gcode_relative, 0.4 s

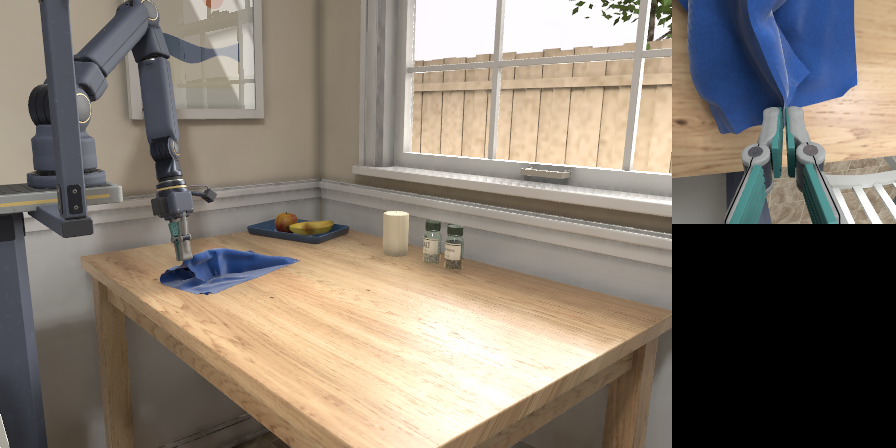R 331 4 71, 2 -25 -97, 17 -95 25, 2. Camera -161 -1115 381, 62 76 -20, 77 -63 0

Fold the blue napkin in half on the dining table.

G91 G1 X-4.9 Y-6.7 Z-8.0 A-13.6 B-1.4 C-2.4 S0.0
